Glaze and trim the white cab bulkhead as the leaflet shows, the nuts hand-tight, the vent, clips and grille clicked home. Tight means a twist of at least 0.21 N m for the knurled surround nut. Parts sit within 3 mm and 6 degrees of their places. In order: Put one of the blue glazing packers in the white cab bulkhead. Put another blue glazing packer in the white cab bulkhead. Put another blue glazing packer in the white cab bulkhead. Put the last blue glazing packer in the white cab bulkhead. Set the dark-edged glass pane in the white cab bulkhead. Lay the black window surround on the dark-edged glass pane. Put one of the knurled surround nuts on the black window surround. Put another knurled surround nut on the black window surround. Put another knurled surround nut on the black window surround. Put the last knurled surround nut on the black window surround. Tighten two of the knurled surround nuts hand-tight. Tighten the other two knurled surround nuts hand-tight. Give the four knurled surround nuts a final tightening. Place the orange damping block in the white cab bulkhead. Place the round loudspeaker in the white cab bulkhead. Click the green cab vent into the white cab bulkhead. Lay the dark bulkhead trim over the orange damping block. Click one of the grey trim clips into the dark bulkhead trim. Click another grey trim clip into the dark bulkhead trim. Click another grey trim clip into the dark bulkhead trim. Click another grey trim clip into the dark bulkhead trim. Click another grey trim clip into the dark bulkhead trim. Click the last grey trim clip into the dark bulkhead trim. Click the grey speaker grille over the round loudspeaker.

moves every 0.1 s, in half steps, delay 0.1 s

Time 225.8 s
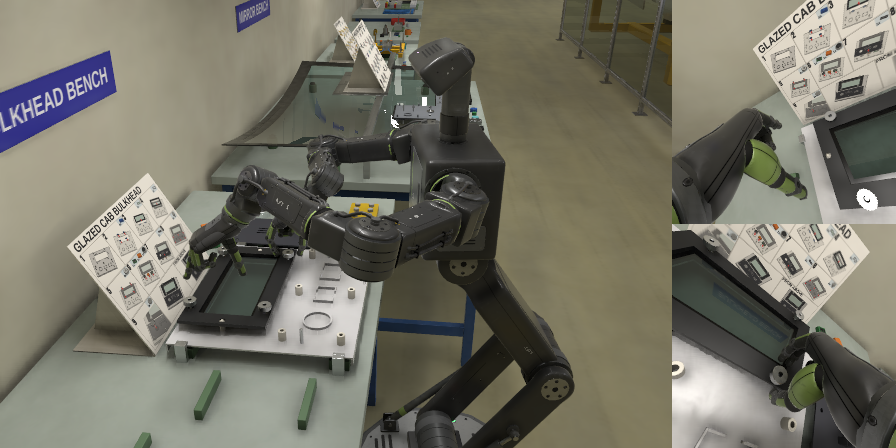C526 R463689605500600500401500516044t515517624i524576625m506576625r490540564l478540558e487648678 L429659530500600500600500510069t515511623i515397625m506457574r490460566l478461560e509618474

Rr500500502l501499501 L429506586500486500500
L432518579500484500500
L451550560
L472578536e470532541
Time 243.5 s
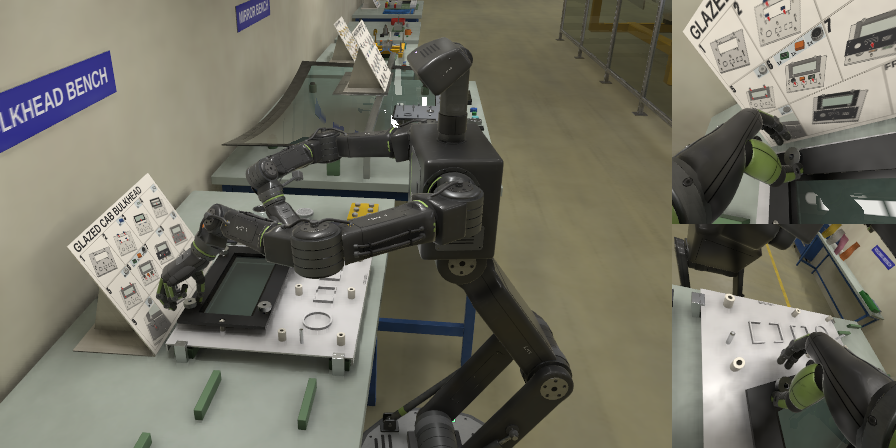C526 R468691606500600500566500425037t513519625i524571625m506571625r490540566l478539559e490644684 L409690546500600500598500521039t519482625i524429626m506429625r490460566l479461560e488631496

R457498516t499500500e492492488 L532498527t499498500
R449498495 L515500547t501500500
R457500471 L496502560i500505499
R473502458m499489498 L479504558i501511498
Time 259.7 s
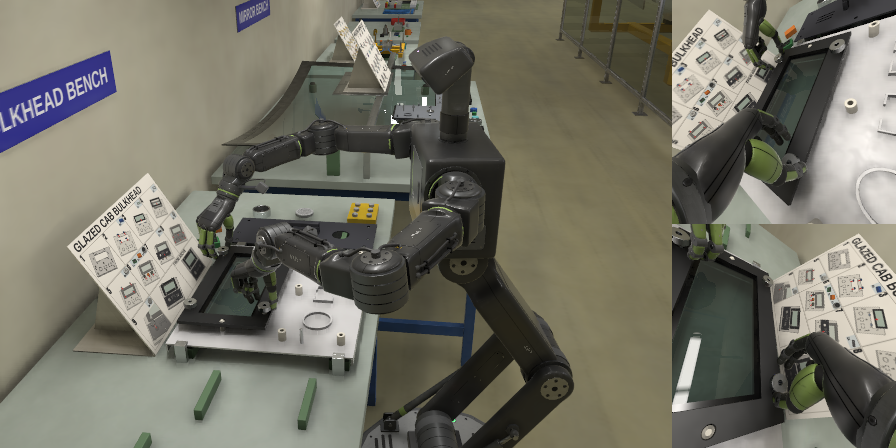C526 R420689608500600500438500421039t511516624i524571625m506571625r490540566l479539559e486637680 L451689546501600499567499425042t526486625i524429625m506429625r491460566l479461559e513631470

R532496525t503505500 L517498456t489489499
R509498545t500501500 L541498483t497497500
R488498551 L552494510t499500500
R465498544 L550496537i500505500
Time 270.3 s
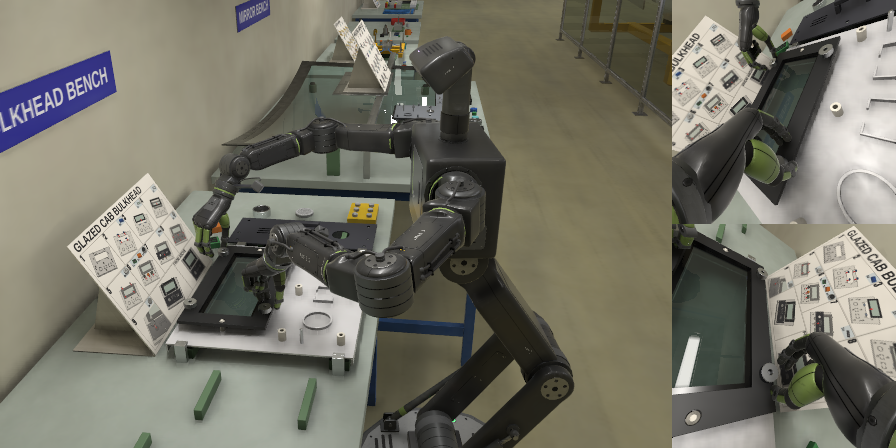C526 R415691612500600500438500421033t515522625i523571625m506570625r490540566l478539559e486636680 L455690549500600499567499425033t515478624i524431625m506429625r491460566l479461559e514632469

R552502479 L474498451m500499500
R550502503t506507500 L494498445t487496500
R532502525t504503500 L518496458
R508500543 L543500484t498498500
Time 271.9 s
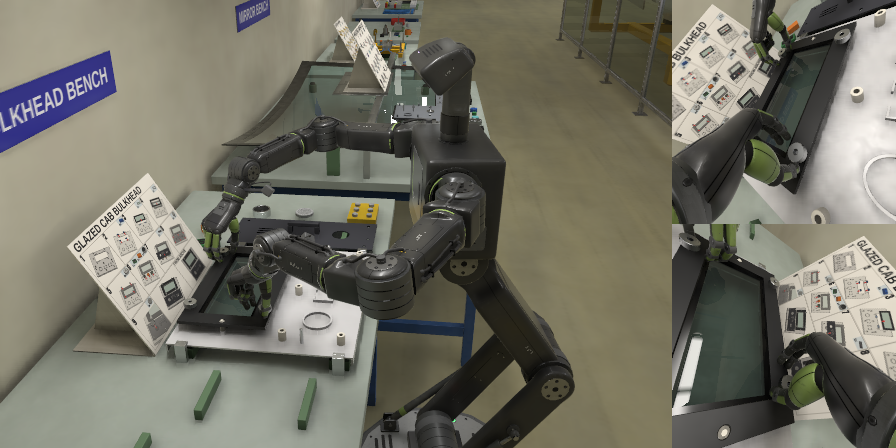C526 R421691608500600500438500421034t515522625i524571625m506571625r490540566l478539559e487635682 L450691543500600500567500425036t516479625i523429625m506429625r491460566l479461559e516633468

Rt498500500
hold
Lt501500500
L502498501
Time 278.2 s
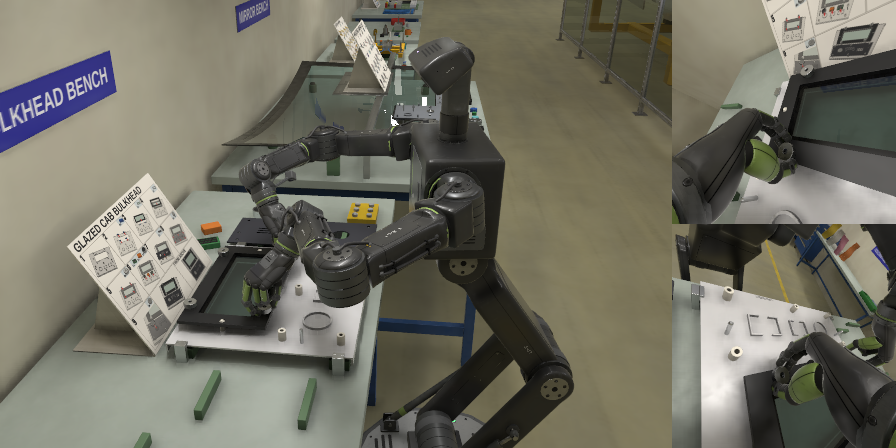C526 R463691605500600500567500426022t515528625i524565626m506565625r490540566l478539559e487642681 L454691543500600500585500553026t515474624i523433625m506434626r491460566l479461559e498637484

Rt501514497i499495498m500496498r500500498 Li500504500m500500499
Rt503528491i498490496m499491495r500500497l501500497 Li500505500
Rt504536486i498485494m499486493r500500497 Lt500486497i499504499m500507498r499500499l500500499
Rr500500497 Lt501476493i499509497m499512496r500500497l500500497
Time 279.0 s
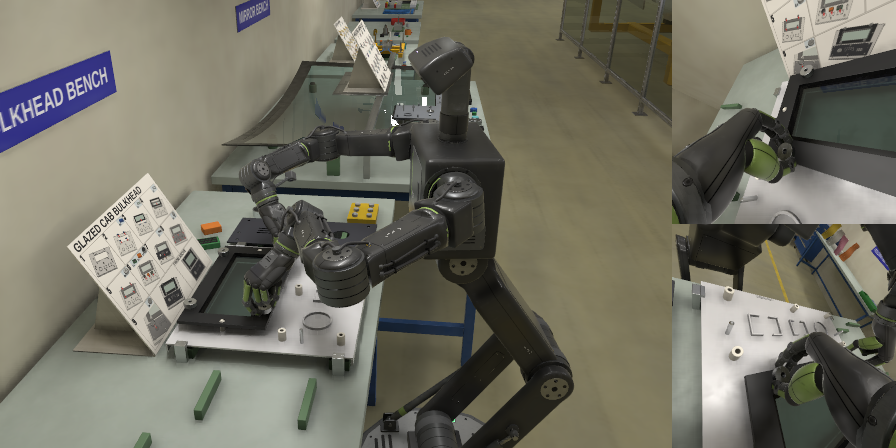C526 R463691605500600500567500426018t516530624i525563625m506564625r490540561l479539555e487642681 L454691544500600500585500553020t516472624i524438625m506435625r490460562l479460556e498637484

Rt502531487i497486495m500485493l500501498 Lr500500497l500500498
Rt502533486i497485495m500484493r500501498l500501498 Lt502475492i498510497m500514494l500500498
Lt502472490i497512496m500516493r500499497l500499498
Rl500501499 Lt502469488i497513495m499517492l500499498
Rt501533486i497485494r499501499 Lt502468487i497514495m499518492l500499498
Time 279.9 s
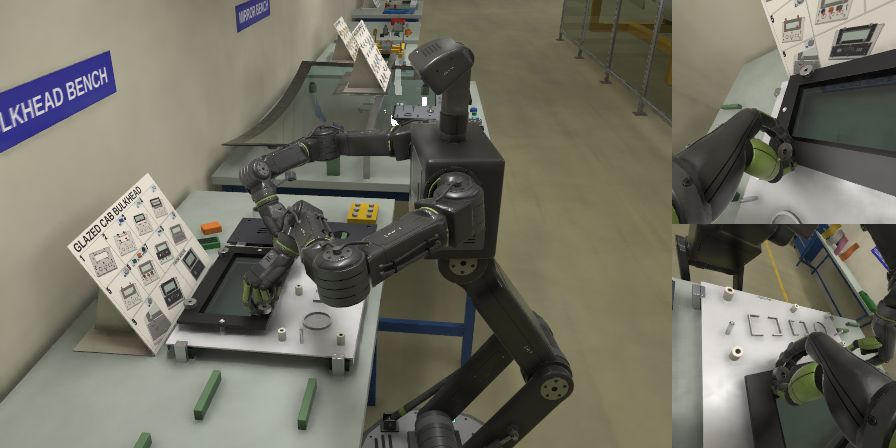C526 R463691605500600500566500425019t516529624i524563625m506564625r490541557l478541551e488642681 L454691544500600500585500552019t516471624i524438625m507436625r490459557l478459551e498637483

R503498497500526500500e510496519 L503498500500526500500
R501498498500528500500 L503498500500530500500
R501498498500538500500 L503496500502538501500
R500498497499548502500 L501496498502548501500
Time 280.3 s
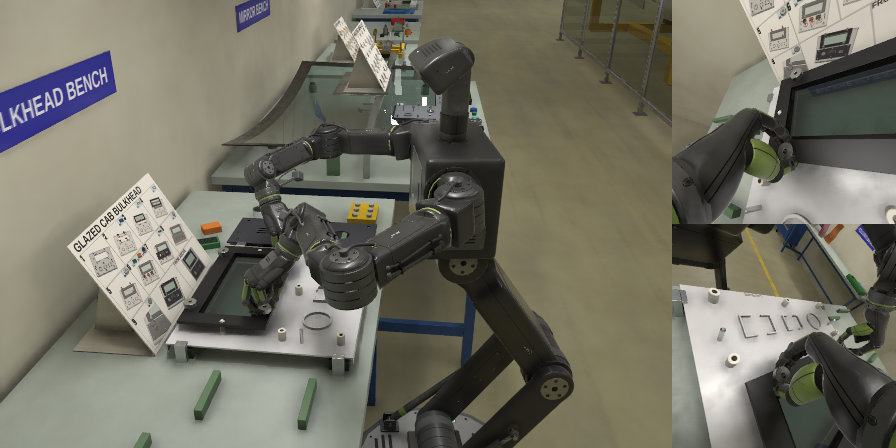C526 R463691605500600500552500415020t513529624i523563625m507565625r490542556l478542551e490641685 L454691544500600499593500536019t518471624i523438625m507436625r490458556l478458551e501636480

R500498497499552502500 L503496500500552500500
R500498497499554502500t509534486i498487495m499483492r500501500e519486530 L503496500500554500500t497468487r500499500
R498498499500554500500 L503498500501554498500
R498496499500554500500t511533486i498487496m498482492 L501498498502552501500i498515495m498518492e533484473
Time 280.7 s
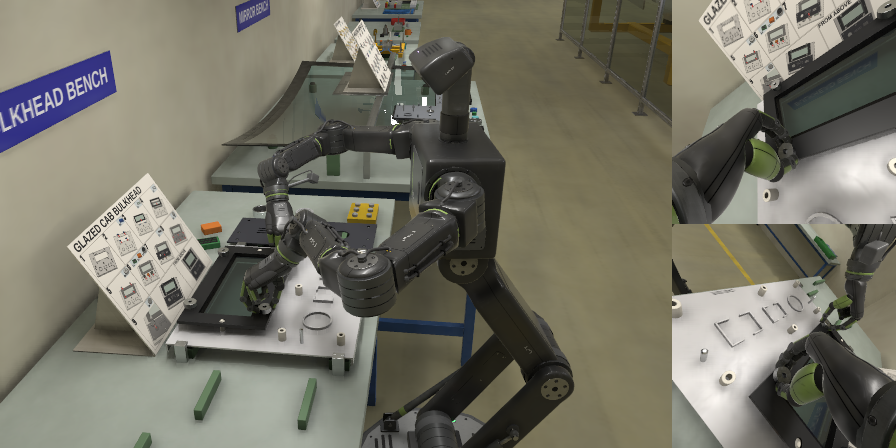C526 R463691605500600500518500402016t510531624i523560624m507564625r490542556l478542551e494640692 L454691544500600499600500500015t520468624i523439625m507438625r490458556l478458551e509635473

R498496499499554502500 L501498498502552501500
R500496500499554502500 L501498498500552500500t494469487
R498498499500554500500t512534486i497485495 L501498498501554498500
R498498499500550500500 L501498498501550498500t491469487i498516494
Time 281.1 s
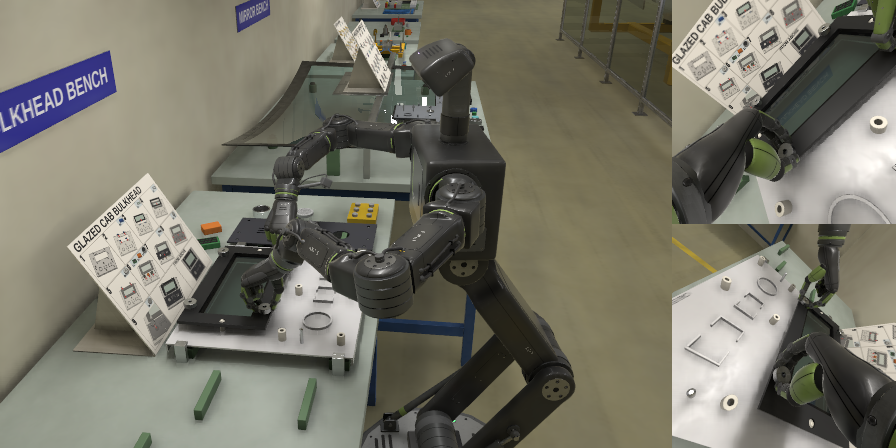C526 R463691605500600500478500402017t510531624i524562625m506565626r490543556l478542551e498638697 L454691544500600499592500462016t522469624i523438625m504438625r490457556l478458551e515632468

R499498502500538500500t513535485e502488501 L501500498500538500500
R499498502502528501500 L501500498500526500500t489469486
R499500502502520501500t515535485 L500500497500520500500
R499498502500518500500 L500500497500518500500t488469486m502518491
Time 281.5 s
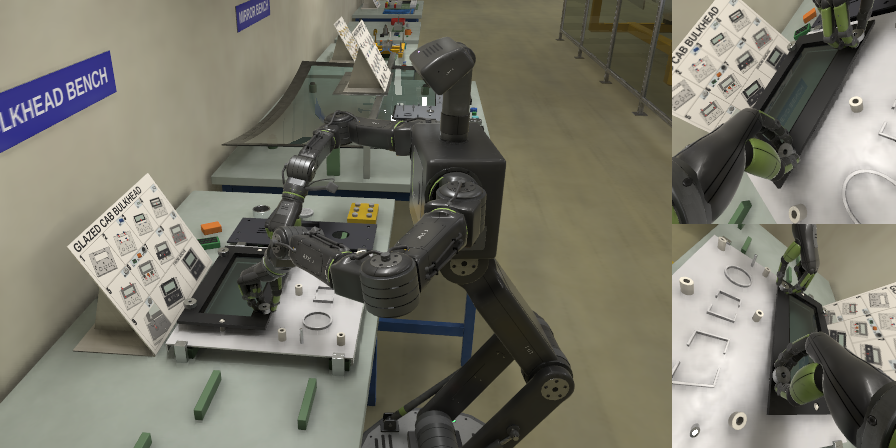C526 R463691605500600500452500413018t509530624i525561625m506565626r490543556l478542551e499636698 L454691544500600500578500437016t523469624i523438625m503438625r490457556l478458551e517631467

R499498502500520500500 L500500497500518500500
R500498500500500500500 L500498500500500500500t486469486i498515494
Rt515536484i496484493
Lt485468485m500518491
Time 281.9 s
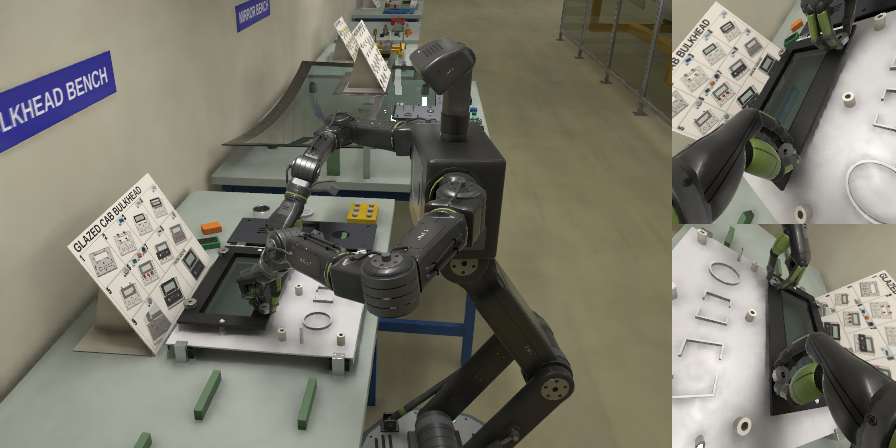C526 R463691605500600499445499416018t511529624i525562625m506564626r490543556l478542551e499636698 L454690544500600500573500432017t522470624i524439625m506438625r490457556l478458551e517631467

Li497513495
hold
R501498498500500500500 L503498500500500500500
R503498500500484500500t515536484 L503500500500482500500
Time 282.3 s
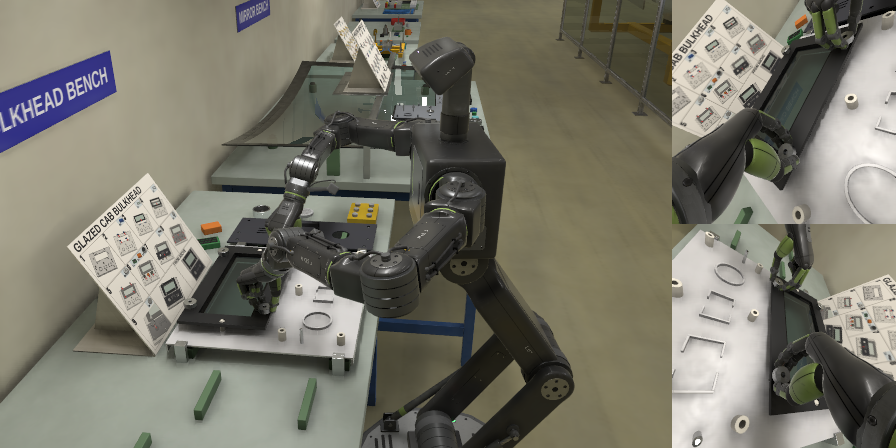C526 R463691605500600499447499415019t512529624i525562625m505564626r490543556l478542551e499636698 L454691544500600500574500433018t521471624i524439625m506437625r490457556l478458551e517631467

R503498500500460500500 L503500500500456500500
R503498500500464500500 L501500498500458500500
R504498498500484500500 L500498497500480500500t490467485i498511496
hold
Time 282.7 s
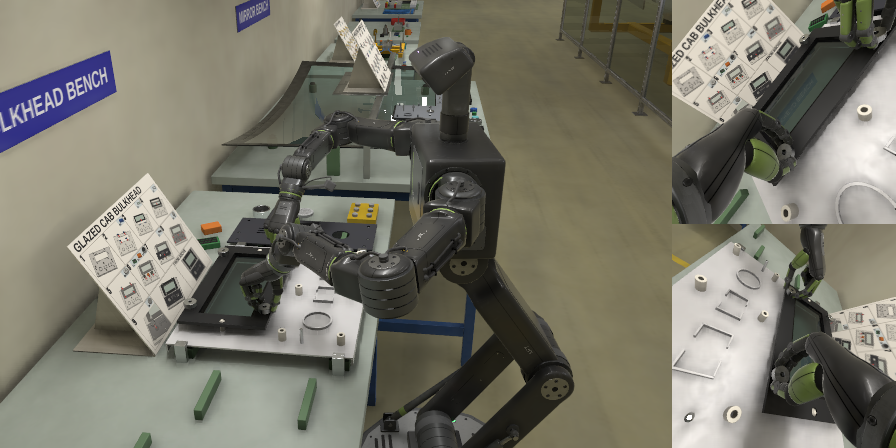C526 R463691605500600499465499406019t517529625i525563625m505563625r490543556l478542551e498636698 L454691544500600500588500452018t515471624i524440624m507435626r490457556l478458551e516632468

hold
R501498498500500500500 L501498498500500500500
Rt507536484i496481493m500484492
L501498498
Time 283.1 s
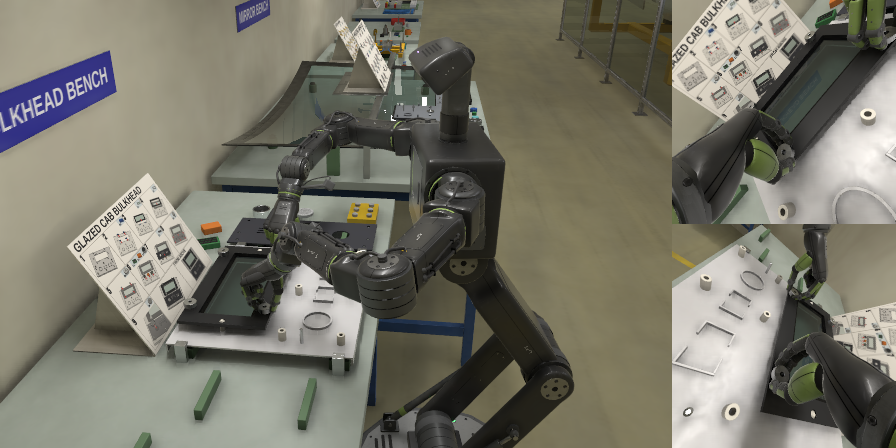C526 R463691605500600499468499405019t519529625i525563625m505562625r490543556l478542551e498636698 L454691544500600500590500456018t514471624i524441624m507435626r490457556l478458551e516632468

Lt494468486i498509497
hold
R501498498500500500500t506536484 L501498498500500500500
Lt495468486m498521490
hold
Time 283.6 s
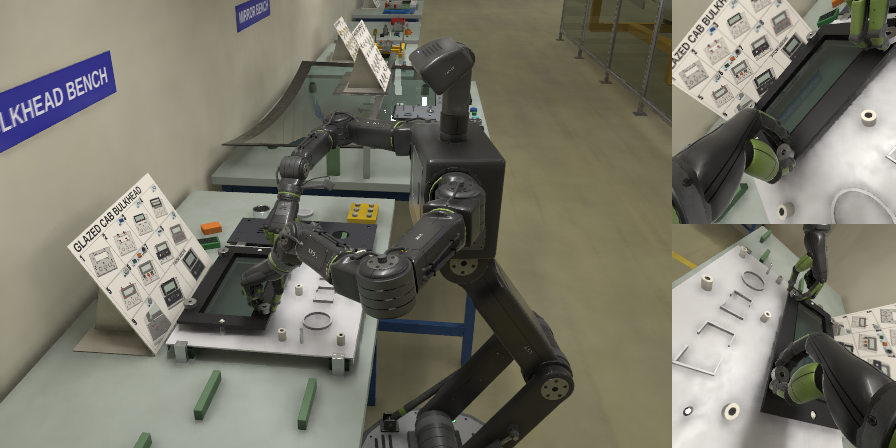C526 R463691605500600499468499405019t518529625i524563625m505562625r490543556l478542551e498636698 L454691544500600500590500457018t513471624i524441625m507435626r490457556l478458551e516632468

Rt505535484
Rt503522493i498489497m501490496 Lt497480493i499506498m499514495
R504498498500504500500t501504499i500498499m500498499 L498498496500506500500t499497499i500501499m500503499
Rt500498500i500502500m500502500 L497498495499508502500t500502500i500498500m501498500
R504498498t501497500i500504500m499503500 Lt499503500i500496500m501496500
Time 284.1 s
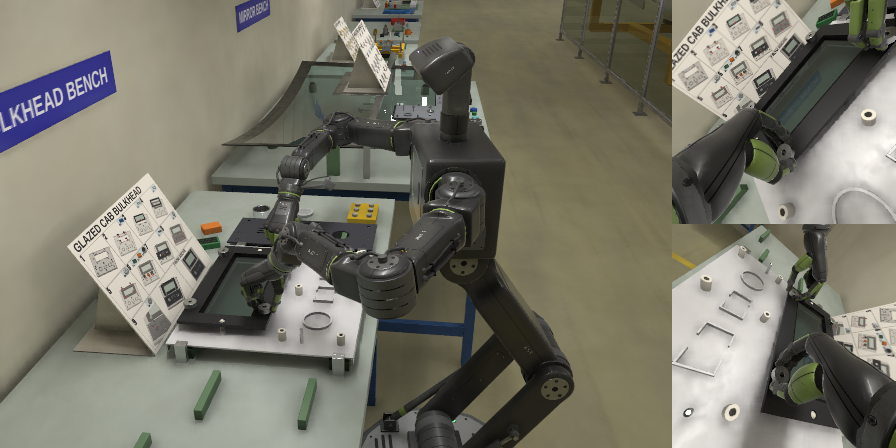C526 R463691605500600499467499406021t517527625i524564625m505564626r490543556l478542551e498636698 L454691544500600500589500455020t515473624i525440624m506435626r490457556l478458551e516632468

Rt501493500i500508500m500507500r500499501l500499501 Lt498506500i500491501m500492500r500501501l500501501
Rt499488499i500512500m501514499r500498504 Lt499511499i501484500m500489499r500500503l500500503
Rt498491499i500508500m501510500l500499504 Li499486500m499493499r500501504l500501504
Rt498496500m501505500r500499507l500499503 Lt501504500i499493500r500501503l501503504
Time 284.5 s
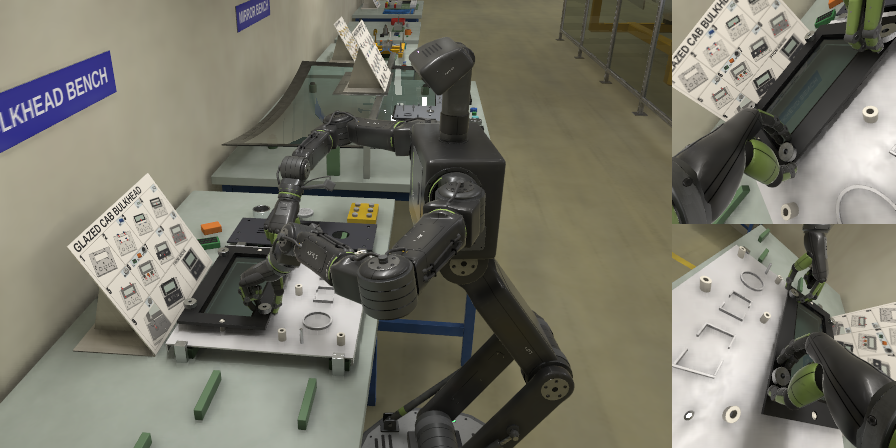C526 R463691605500600499467499406041t517518625i524574625m505574625r490541559l478541552e498636698 L454691543500600500589500454041t514482624i525427625m507425625r490457558l478458553e516632468

Rt499500500l501498506 Li499499500r500503504l501502505
Rt499501500r500500504l501499504 Lr500502504
Rt499501500m501500500r500500502l501499504 L503498500i500501500
Rr500500502l500500502 Lr500500502l500500502
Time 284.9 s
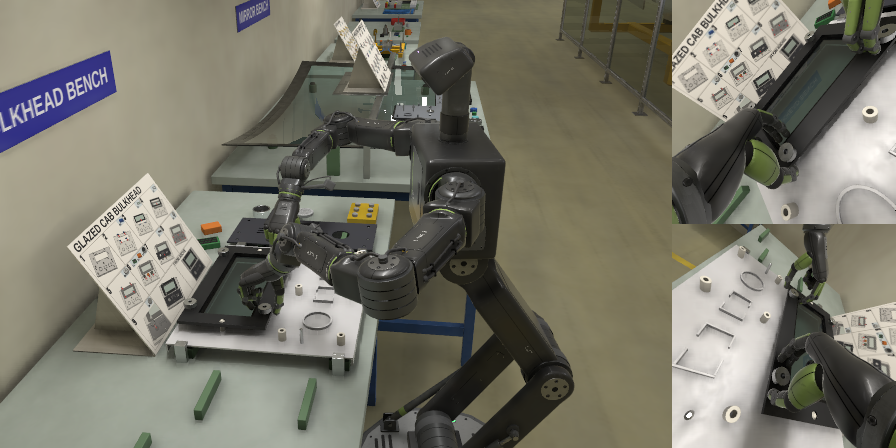C526 R463691605500600499467499406045t515516624i524576625m506577625r490541565l479539558e498636698 L454691544500600500589500454045t514483624i524423625m506424625r490460563l479461558e516632468

R502496501 L503496500r500500502l500500501
R502492501 L502492501
R502488501 L502488501
R502482501 L502482501
R496478502 L499472502
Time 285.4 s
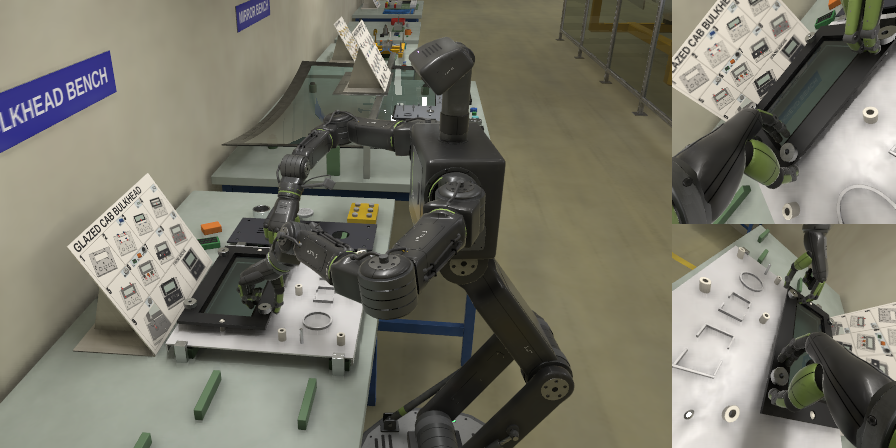C526 R463689605500600499467499406044t515517624i524576625m507577625r490541566l479539559e498635698 L454689543500600500589500454045t514483624i524424625m506424625r490460565l479461560e516632468

R479476503 L490460502
R458480506500496500500 L479456503500496500500
R437486512502484501500 L469466505500486500500
R422494514502474501500 L468480507500476500500
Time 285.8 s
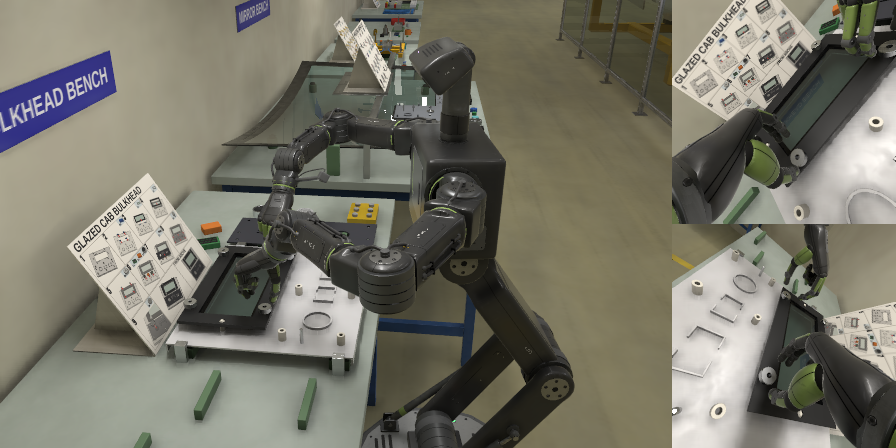C526 R458685606500600499468499405044t515517624i524576625m507577625r490541566l479539559e497634697 L451682544499600500589500455045t514483624i524424625m506424625r490460565l479461560e515629468

R410496515500472500500 L474488506500468500500
R408500516500476500500 L479492506500464500500
R405500516502476501500e460506434 L480494504500464500500e468490522
R410502515502476501500e459502422 L478496505500464500500
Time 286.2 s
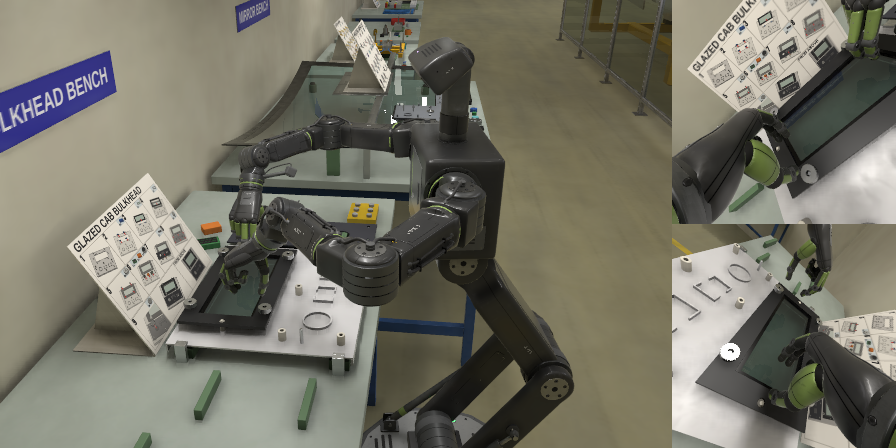C526 R439685609501600500486500401044t515517624i524576625m507577625r490541566l479539559e490637687 L445679545500600500597500476045t514483624i524424625m506424625r490460565l479461560e509629473

R421508512500480503500e461502419 L471496506499464502500
R441518507500486503500e472508428 L465498507499464502500
R468528507 L464498508500464500500
R492526503502498501500 L465498510500464500500
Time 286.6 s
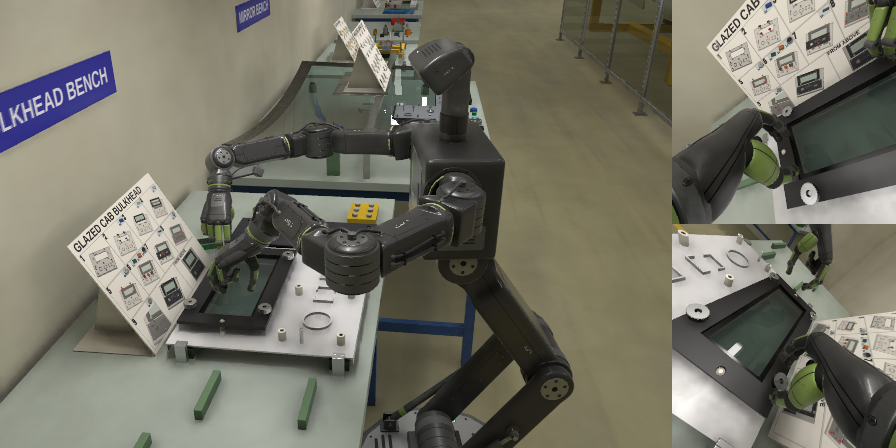C526 R421687611501600500502500400044t515517624i524576625m507577625r490541566l479539559e483637671 L438679546500600500600500503045t514483624i524424625m506424625r490460565l479461560e501627479

R502514504 L464498508500464500500
L462498507499464502500
L462498507499464502500
L464498508500464500500
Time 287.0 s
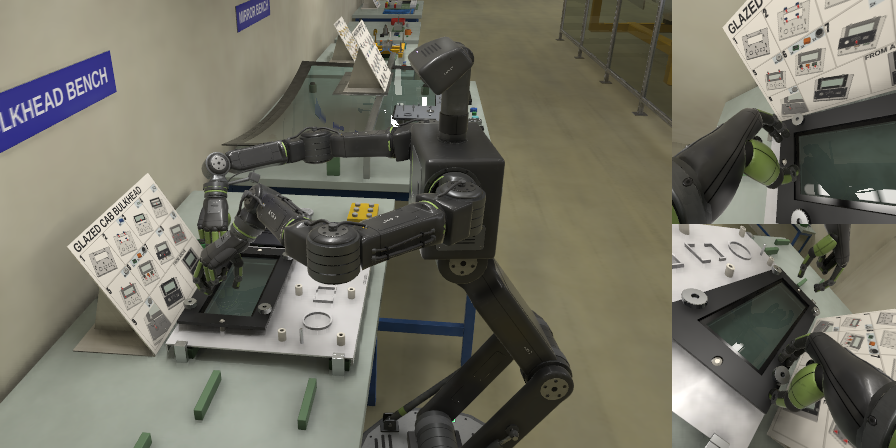C526 R420691611500600500503500400044t515517624i524576625m507577625r490541566l479539559e482639669 L429679547500600500595500531045t514483624i524424625m506424625r490460565l479461560e494627488

L465498507500466500500
L468498507499466502500
L471498506499464502500
L475500505500464500500e477496551
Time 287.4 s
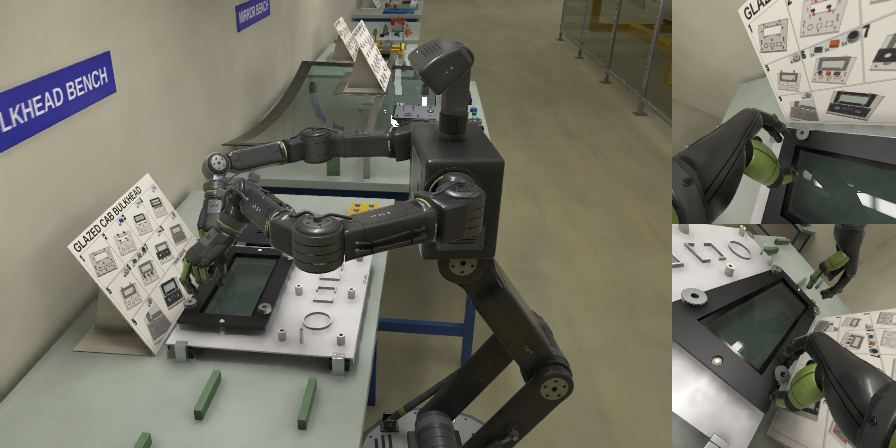C526 R420691611500600501503501400044t515517624i524576625m507577625r490541566l478539559e482639669 L421679549500600500584500555045t514483624i524424625m506424625r490460566l479461559e487628499

L480502501500464500500
L477510502499468502500
L470532504499478502500
L469544502500490500500
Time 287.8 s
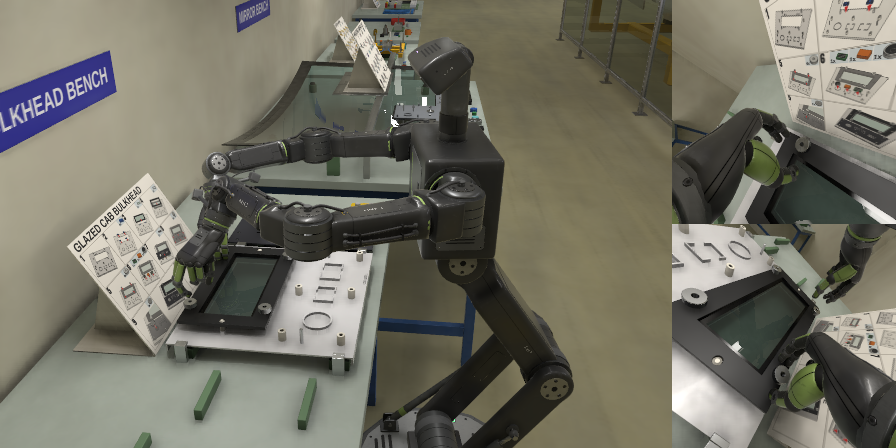C526 R420691611500600501503501400044t515517624i524576625m507577625r490541566l479539559e482639669 L415681549500600500566500575045t514483624i524424625m506424625r490460566l479461560e483628509

L483544501500496500500
L497532500
L503516500
hold
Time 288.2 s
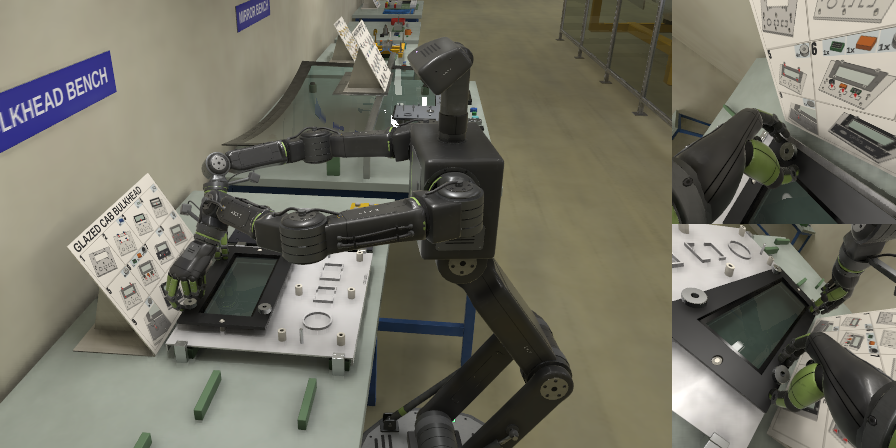C526 R420691611500600501503501400044t515517624i524576625m507577625r490541566l478539559e482639669 L411690550501600500562500579045t514483624i524424625m506424625r490460566l479461560e481633515

hold
hold
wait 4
R504496498 L504496498
hold
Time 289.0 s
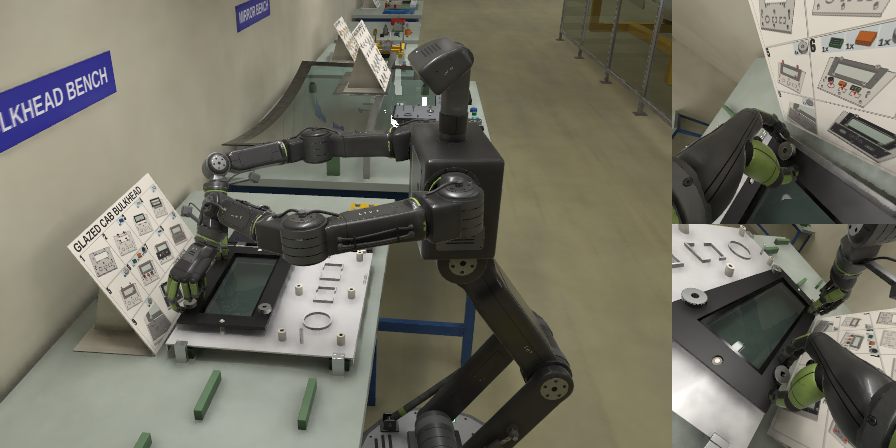C526 R420691611500600501503501400044t515517624i524576625m507577625r490541566l479539559e482639669 L411691550500600500562500578045t514483624i524424625m506424625r490460566l479461560e481634515

hold
hold
Rt500505500i500495500m500495500 Lt501495500i500504500m500504500
hold
Rt500505500i500495500m500495500 Lt500495500i500504500m500504500
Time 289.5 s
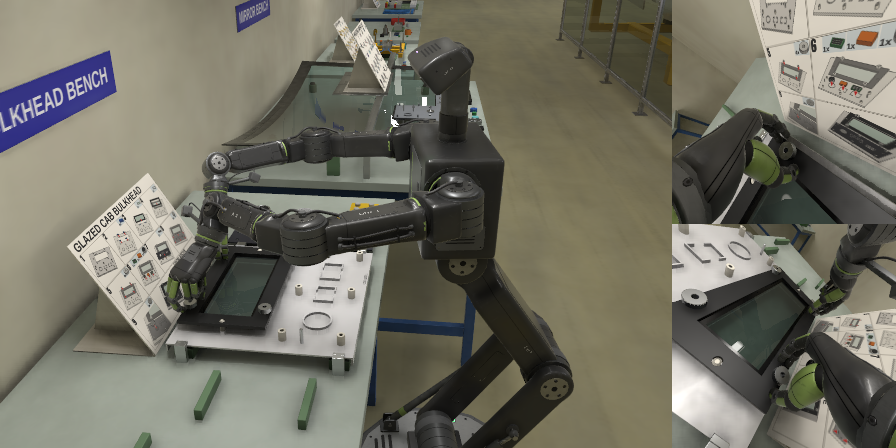C526 R420691611500600501503501400039t515519625i524573625m507574625r490541566l479539559e482639669 L411690550500600500562500578040t515481624i524426625m506426625r490460566l479461560e481634515

Rt500505500i500495500m500495500 Lt500496500i500504500m500504500
Rt500504500i500495500m500495500 Lt500497500i500504500m500504500
Rt500505500i500495500m500495500 Lt500497500i500504500m500504500
Rt500505500i500495500m500495500 Lt500496500i500504500m500504500
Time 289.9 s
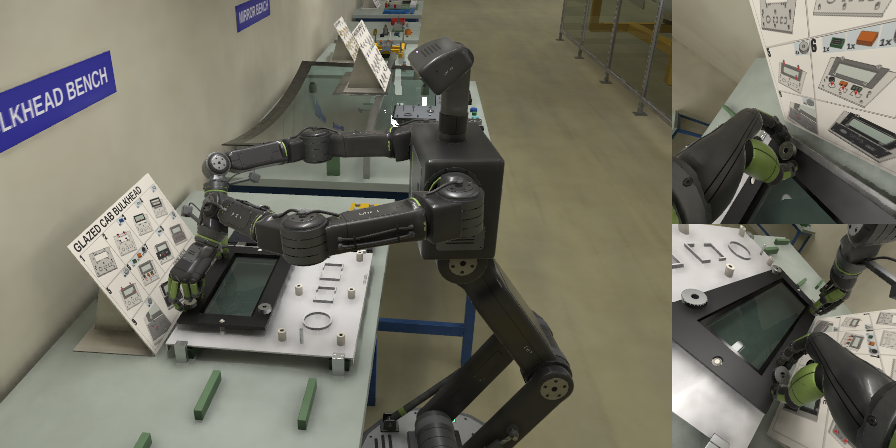C526 R420691611500600501503501400027t515525625i524567625m507568625r490541566l479539559e482639669 L411690550500600500562500578031t515476624i524431625m506431625r490460566l479461560e481634515

Rt500505500i500495500m500495500 Lt500496500i500504500m500504500
Rt500504499i500498499m500498499 Lt500496500i500504500m500504500
Rt501517495i499492498m499493497r500500498l500500499 Lt500496500i500499500m500499500
Rt503529489i498487495m499488494r500500497l501500497 L503498500t500491498i499504499m500504499
Rt503534486i497484494m499485493 Lt502479493i498510497m500510496r500499498l500500497
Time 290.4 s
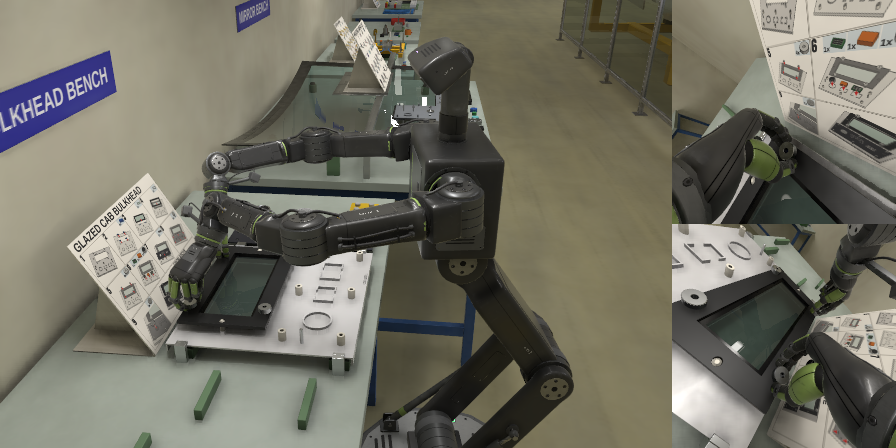C526 R420691611500600501503501400022t515527625i524564625m506565625r490541566l479539559e482639669 L411690550500600500562500578024t515473625i524434625m506433625r490460566l479461560e481634515

Rt503531488r500500497l501501497 Lt503469487i498517494m499516493r500500497l501500497
Rt502525491i498488496m500487495r500500497 Lm499516493r500500497
Rt502528489i498486495m500486494r500500497l500500498 Lt503470487i498517494m499517493r500500497l501499498
R500496500499500502500r500500497l500500498 L500496497r500500497l500500498
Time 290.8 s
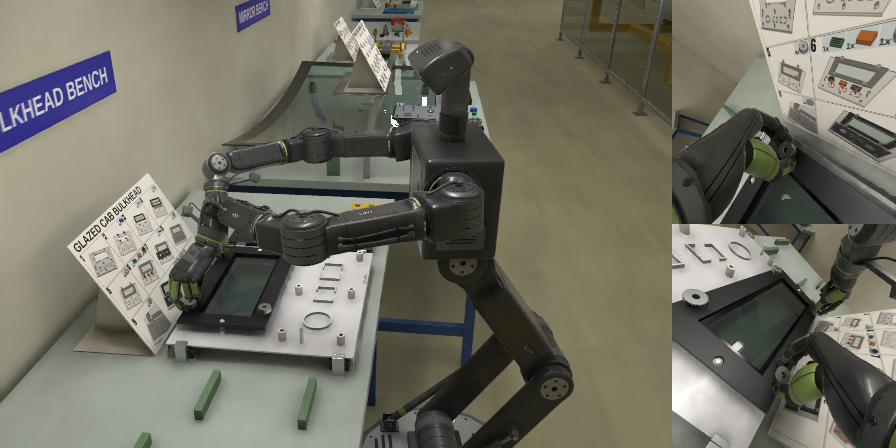C526 R420691611500600501503501400020t516529624i524563625m506565625r490541562l479540555e482639670 L411690550500600500562500578020t516470624i525435625m505435625r490460563l479461557e481634515

R500494500t501523492i498489497m499488496l500500498 Lr500500497l500500498
Rt501527490i497487496m499486495r500501497l500501498 L500496497t502469487m501515494r500500497l500500498
Rt502530489i497485495m499484494l500501498
Rt502532487i497483494m499483492r499501498 Li496515495r500499498l500499498
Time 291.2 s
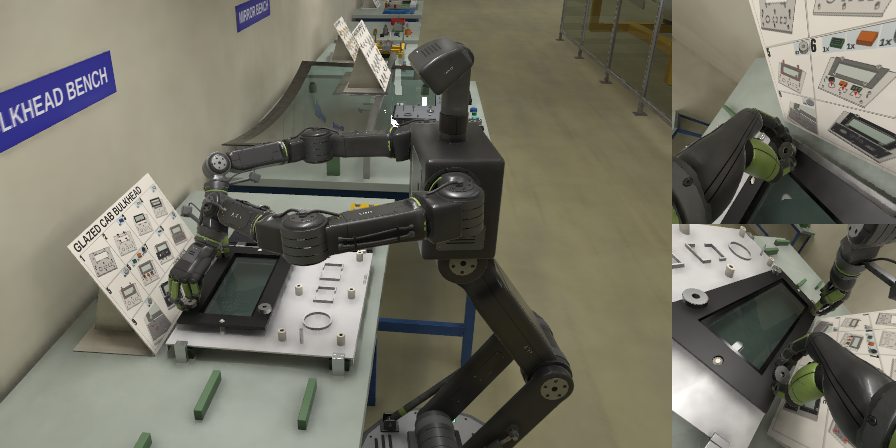C526 R420691611500600500503500400020t516529624i525563625m506565625r490541559l479540553e482639670 L411690550500600500562500578020t516471624i525436625m505436625r490460560l479460554e481634515

Rr499501498l500501499
hold
Ri496484494r500501499 Lr499499499l500499499
R500494497500504500500 L501498496500504503500
R500494497500514500500 L501498496500514503500
